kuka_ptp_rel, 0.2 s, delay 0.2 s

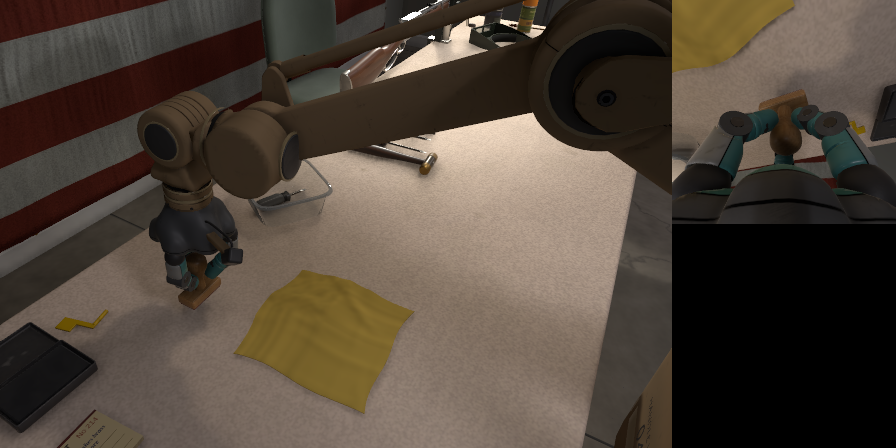R joints -7 65 115 0 87 -35, 771 90 821, 5 1 -100, 74 67 4, 18, tips 0 -18 117, 17 10 119, -17 10 119. Torso joints 29. Camera 347 454 1297, 39 -70 -60, -86 -51 3

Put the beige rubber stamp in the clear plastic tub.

PTP_REL {A1 2.61, A2 -1.13, A3 -2.78, A4 0.02, A5 0.09, A6 -1.40}
GRIP(2.6)
SET_middle({middle_x 1.2, middle_y -1.1, middle_z -0.7})
